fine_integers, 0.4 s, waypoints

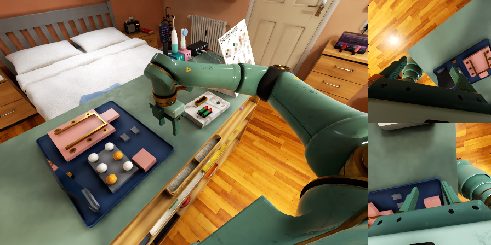R 479 -169 103, 1 -1 -100, -94 -33 0, 58. L 370 370 323, 1 0 -100, 87 -50 0, 110. Base. Head -30 47. Camera 147 -40 503, 59 -34 -73, -50 -87 0
47937,-16885,10258,25620,-18153,116,5833,37039,36951,32306,-27160,-15772,-120,11000,0,0,0,-5229,8214

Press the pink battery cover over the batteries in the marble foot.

44893,-4992,7012,26073,-17576,21,8433,37059,36964,32263,-27168,-15774,-111,11000,2,-4,0,-5232,8211
